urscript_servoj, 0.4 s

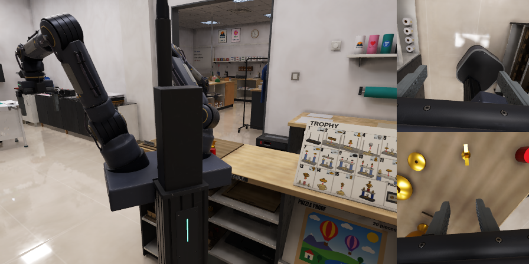R joints -41 50 -90 104 40 63 58, 411 -349 1039, 0 -1 -100, -91 41 0, 40. L joints 10 -11 -17 100 -21 81 4, 278 441 1183, 0 0 -100, 50 -86 0, 110. Torso joints 590. Base. Camera -874 255 1361, 88 -40 -27, -41 -91 0
servoj([-0.7113, 0.8788, -1.5622, 1.8202, 0.6966, 1.1047, 1.0123]) # right
rq_move(163) # right
servoj([0.1796, -0.1842, -0.3039, 1.7496, -0.3683, 1.4067, 0.0735]) # left
rq_move(0) # left
set_torso([0.590])
set_base([0.000, 0.000, 0.0000])

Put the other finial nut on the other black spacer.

servoj([-0.6927, 0.9595, -1.3574, 1.6342, 0.6980, 1.1158, 0.8241]) # right
servoj([0.1799, -0.1848, -0.3046, 1.7514, -0.3683, 1.4054, 0.0730]) # left
